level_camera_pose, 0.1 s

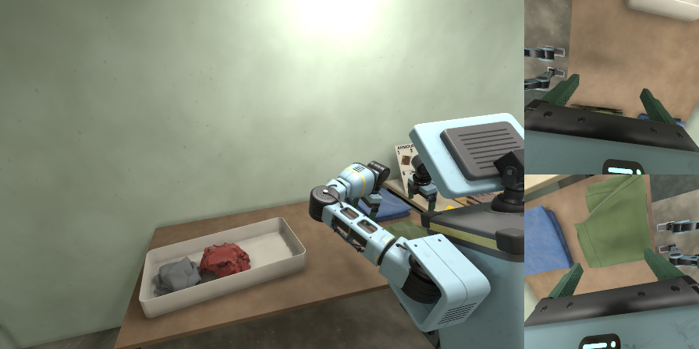R 653 636 984, 17 98 13, 18 10 -98, 110. L 372 634 935, -22 97 6, -18 -10 98, 110. Base. Camera 906, -4 40 92, 100 9 0
R663659496517598513518510402110 L593659484478597506482490598110 B500500500

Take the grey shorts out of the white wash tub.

B503530500
